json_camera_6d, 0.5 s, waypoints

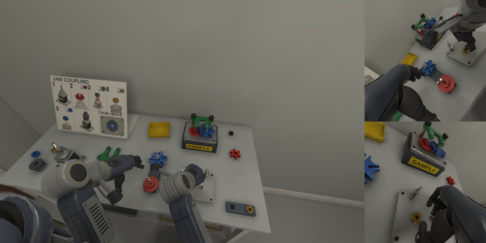R 29 247 642, -2 70 72, 55 -59 59, 21, tips 16 22 106, 17 72 108, 6 43 74, -10 40 66, -21 39 60. L -184 203 556, 0 70 72, -48 63 -61, 96, tips 15 12 123, 21 -106 124, 4 -106 125, -13 -107 122, -28 -104 102. Base. Camera 685, 0 -70 -72
{"right": {"position": [0.029, 0.247, 0.642], "rotation": [-0.836, -0.402, 0.374, 0.549, -0.593, 0.589], "gripper": 0.021, "thumb": [0.016, 0.022, 0.106], "index": [0.017, 0.072, 0.108], "middle": [0.006, 0.043, 0.074], "ring": [-0.010, 0.040, 0.066], "little": [-0.021, 0.039, 0.060]}, "left": {"position": [-0.184, 0.203, 0.556], "rotation": [0.875, 0.347, -0.338, -0.484, 0.627, -0.610], "gripper": 0.096, "thumb": [0.015, 0.012, 0.123], "index": [0.021, -0.106, 0.124], "middle": [0.004, -0.106, 0.125], "ring": [-0.013, -0.107, 0.122], "little": [-0.028, -0.104, 0.102]}, "base": [0.000, 0.000, 0.000]}

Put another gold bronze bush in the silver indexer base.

{"right": {"position": [0.047, 0.237, 0.620], "rotation": [-0.860, -0.373, 0.349, 0.511, -0.610, 0.605], "gripper": 0.026, "thumb": [0.016, 0.018, 0.106], "index": [0.016, 0.075, 0.107], "middle": [0.006, 0.044, 0.074], "ring": [-0.010, 0.040, 0.066], "little": [-0.021, 0.039, 0.060]}, "left": {"position": [-0.184, 0.203, 0.556], "rotation": [0.876, 0.346, -0.337, -0.483, 0.628, -0.611], "gripper": 0.096, "thumb": [0.015, 0.012, 0.123], "index": [0.021, -0.106, 0.124], "middle": [0.004, -0.106, 0.125], "ring": [-0.013, -0.107, 0.122], "little": [-0.028, -0.104, 0.102]}, "base": [0.000, 0.000, 0.000]}
